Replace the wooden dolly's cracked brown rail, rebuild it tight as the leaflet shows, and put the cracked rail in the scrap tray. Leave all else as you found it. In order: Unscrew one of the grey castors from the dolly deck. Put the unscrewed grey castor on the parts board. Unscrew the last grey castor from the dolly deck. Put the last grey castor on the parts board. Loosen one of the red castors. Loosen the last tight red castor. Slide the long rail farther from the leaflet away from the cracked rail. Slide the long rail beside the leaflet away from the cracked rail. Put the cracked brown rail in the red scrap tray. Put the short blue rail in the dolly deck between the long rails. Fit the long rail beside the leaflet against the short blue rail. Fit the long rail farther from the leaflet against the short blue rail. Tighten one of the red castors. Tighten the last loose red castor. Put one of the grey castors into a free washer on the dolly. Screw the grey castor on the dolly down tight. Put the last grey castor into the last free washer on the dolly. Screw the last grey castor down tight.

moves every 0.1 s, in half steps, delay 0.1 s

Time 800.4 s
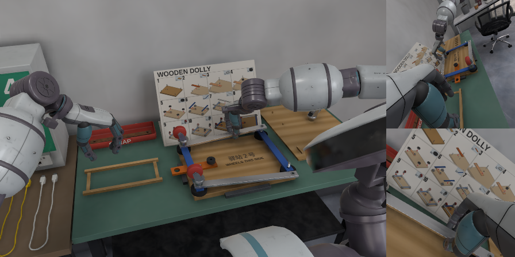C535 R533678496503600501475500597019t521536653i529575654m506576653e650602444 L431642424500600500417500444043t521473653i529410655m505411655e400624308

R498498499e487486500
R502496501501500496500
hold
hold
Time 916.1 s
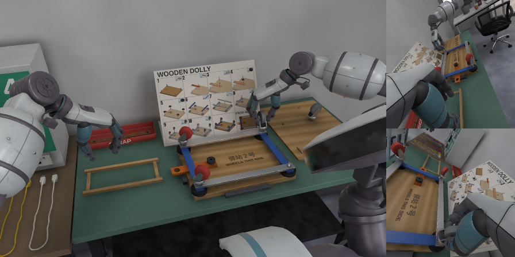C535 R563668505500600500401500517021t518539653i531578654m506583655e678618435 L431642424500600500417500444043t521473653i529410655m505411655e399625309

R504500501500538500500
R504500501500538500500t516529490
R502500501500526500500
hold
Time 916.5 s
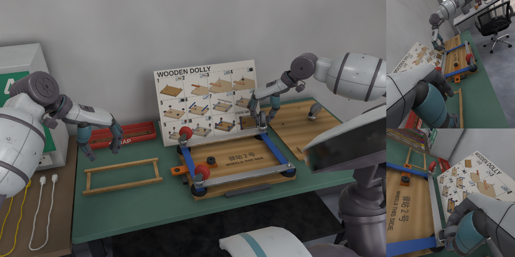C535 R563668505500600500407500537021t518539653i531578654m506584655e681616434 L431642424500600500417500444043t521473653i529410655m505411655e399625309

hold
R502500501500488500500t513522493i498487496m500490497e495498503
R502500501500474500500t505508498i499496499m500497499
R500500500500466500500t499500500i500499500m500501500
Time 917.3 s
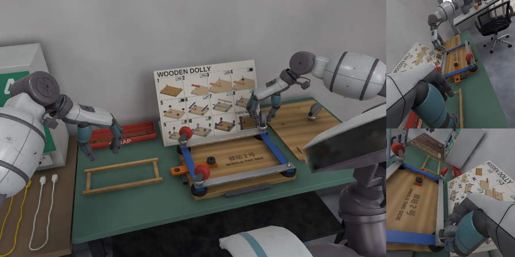C535 R563668505499600500401499513026t518537653i531581655m506585655e678619435 L431642424500600500417500444043t521473653i529410655m505411655e399625309

R500474500501500498500t501491500i499506500m500506500
R500460500t502488500i499510500m500509500e496476501
R500460500t503488500i499511500m500510500
R499472502t502490500i499510500m500510500
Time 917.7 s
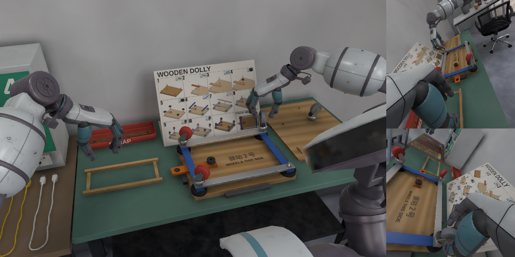C535 R563661505500600500401500513046t520526653i530591655m506594655e677615436 L431642424500600500417500444043t521473653i529410655m505411655e400625309

Ri500505500m500505500
R500500500
Rm500498500
R500494500t501502500i500498500
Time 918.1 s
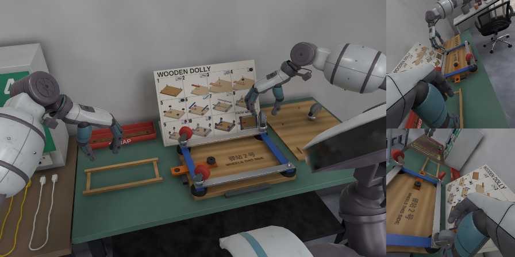C535 R563660505500600500401500513057t521520653i530596655m506599655e677615436 L431642424500600500417500444043t521473653i529410655m505411655e399625309

R502474501500504500500i500497500m500494500
R506452502500510500500t501505500i500498500m500499500
R523448507500518500500t500501500m500498500e519470487
R540460514500526500500t500501500i500499500m500499500
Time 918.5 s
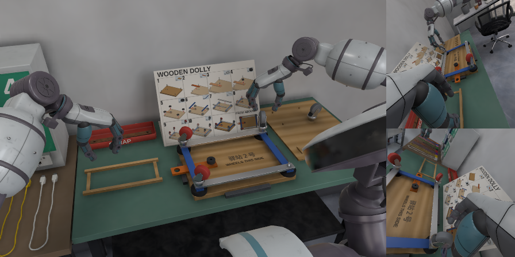C535 R565653506500600500402500520051t521524653i530593655m506596655e679611435 L431642424500600500417500444043t521473653i529410655m505411655e399625309

R554480523500532500500t500499500m500498500
R559492527500534500500
R558502529500532500500e537490476
R556504530500532500500i500501500
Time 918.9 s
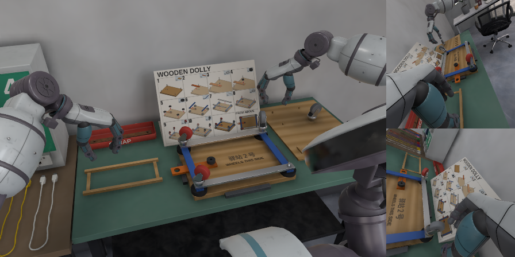C535 R576650511500600500409500542050t521523653i530593655m506594655e686609430 L431642424500600500417500444043t521473653i529410655m505411655e399625309

R553502531500530500500
R555504532500530500500
R554502534502530501500
R554504534502530501500e520492483
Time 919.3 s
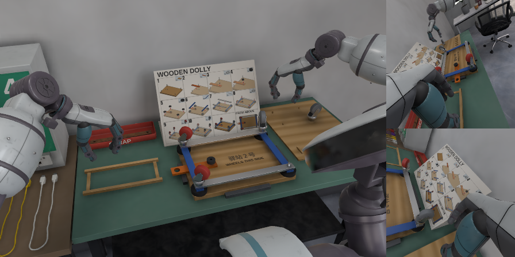C535 R587651517499600499420500560050t521523653i530593655m506594655e691609426 L431642424500600500417500444043t521473653i529410655m505411655e399625309

R554502534501530498500
R554502534501530498500
R554504534501528498500
R554506534500528500500
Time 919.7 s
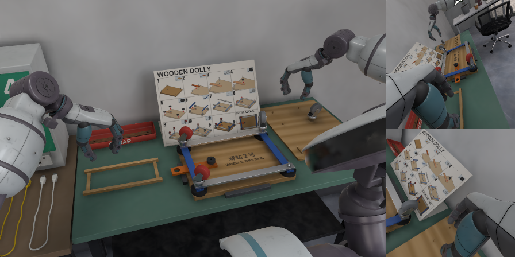C535 R599651524500600499435500576050t521523653i530594655m506594655e695608423 L431642424500600500417500444043t521473653i529410655m505411655e399625309

R554506536500528500500e512494489
R554508536503528499500
R553506533503528499500
R555512532501528498500
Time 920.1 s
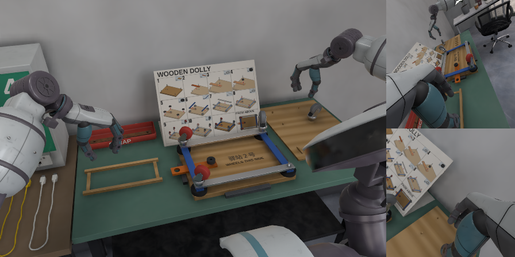C535 R608653530500600500449500586050t521523653i530594655m506594655e696607422 L431642424500600500417500444043t521473653i529410655m505411655e400625309

R557512532500528500500
R554516529500524500500e508500494 Le499500502
R552524522503518499500
R543536516503514499500
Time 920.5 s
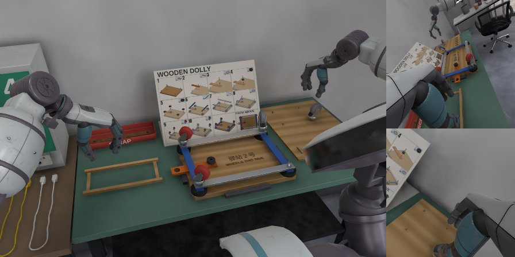C535 R621656537499600500466500594051t521523653i530594655m506594655e698608421 L431642424500600500417500444043t521473653i529410655m505411655e399625309

R529550507
R515554500
R504538499
hold
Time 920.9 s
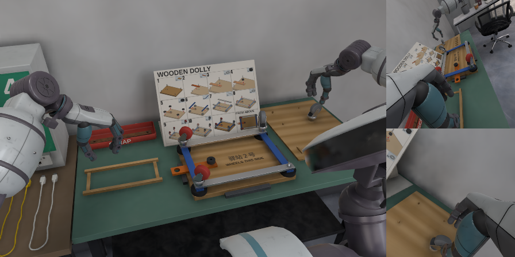C535 R625665538500600500470500595051t521523653i530594655m506594655e700611419 L431642424500600500417500444043t521473653i529410655m505411655e399625309

hold
hold
hold
R501512498t500502500i500498500m500498500e499496502
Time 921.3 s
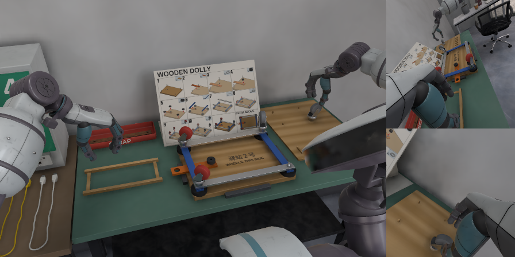C535 R625666538500600500470499595051t521523653i530594655m506594655e700612419 L431642424500600500417500444043t521473653i529410655m505411655e399625309

R501526498t500503500
R501532498t500507499i500496499m500497499
R501532498t500501500i500499500m500499500
R501530498
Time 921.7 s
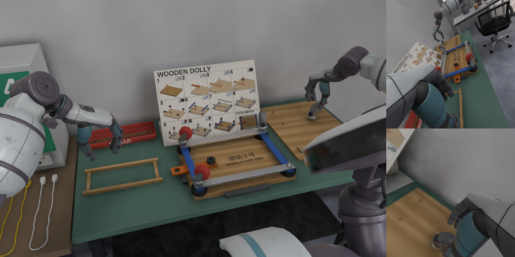C535 R625670537500600500470500595044t522527653i530591654m506591654e701612419 L431642424500600500417500444043t521473653i529410655m505411655e399625309

R500530500
R500530500
R500530500
R500520500
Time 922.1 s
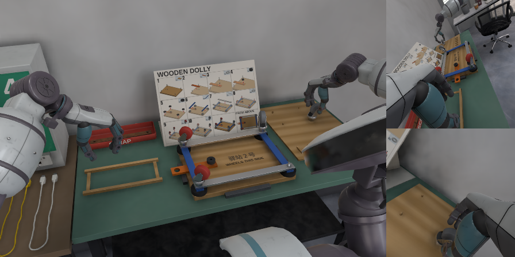C535 R625677537500600500470500595046t521525653i530591655m506591655e701616420 L431642424500600500417500444043t521473653i529410655m505411655e399625309

hold
hold
hold
Rt500503500i500497500m500496500
Rt500505500i500495500m500494500
